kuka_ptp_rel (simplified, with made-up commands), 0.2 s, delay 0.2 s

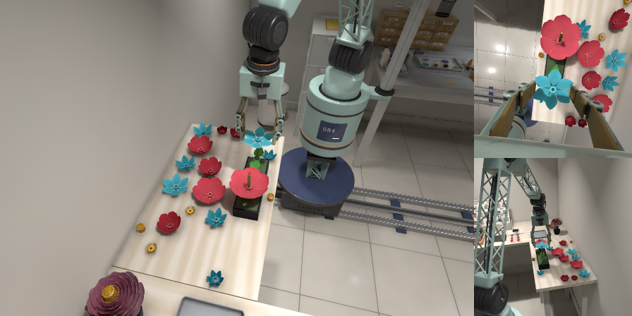R joints 29 21 116 0 42 -30, 578 -303 203, 0 0 -100, 2 -100 0, 94. Torso joints 22. Base. Camera 1278 -208 788, -69 -17 -70, -23 97 0

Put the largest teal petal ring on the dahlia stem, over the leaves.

PTP_REL {A1 -0.01, A2 0.34, A3 0.27, A4 0.00, A5 -0.61, A6 0.01}
GRIP(88.9)
